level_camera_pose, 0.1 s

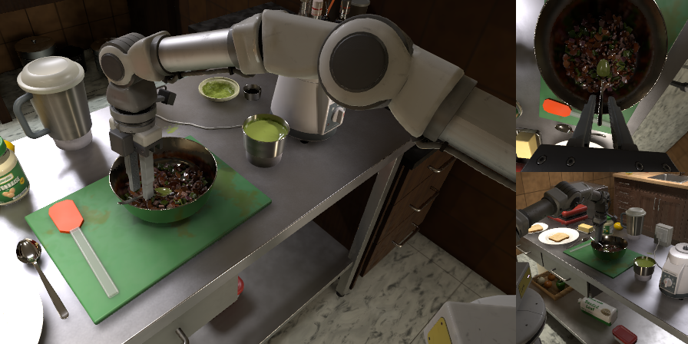R -187 520 492, -6 99 -10, 83 0 -55, 23. Camera 621, 3 69 72, 100 -5 0
R453630373494599490583500445023

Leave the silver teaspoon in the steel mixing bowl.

R453623372495599491583500445023
